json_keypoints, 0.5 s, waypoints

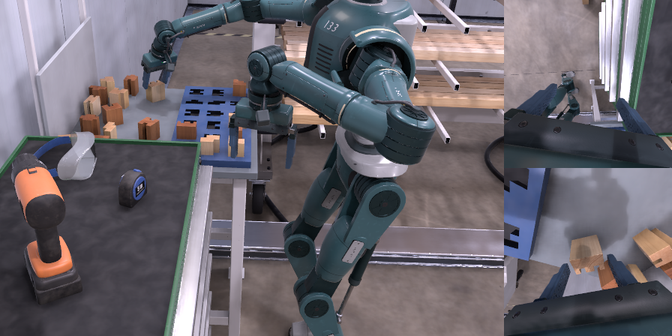R 601 -461 64, 22 -27 -94, 78 62 0, 70. L 300 340 233, 0 0 -100, 94 -34 0, 110. Base. Camera 408 1358 825, -7 -85 -52, -100 6 4
{"right": {"points": [575.7, -428.2, 176.7, 566.5, -488.5, 64.0, 636.5, -432.5, 64.0]}, "left": {"points": [300.3, 340.0, 353.3, 361.4, 317.4, 233.4, 239.4, 362.3, 233.2]}, "base": [0.0, 0.0, 0.000]}

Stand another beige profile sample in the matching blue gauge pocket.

{"right": {"points": [576.0, -427.8, 153.8, 566.9, -488.0, 41.2, 636.8, -432.2, 41.2]}, "left": {"points": [300.5, 339.9, 353.3, 361.6, 317.3, 233.4, 239.6, 362.1, 233.2]}}
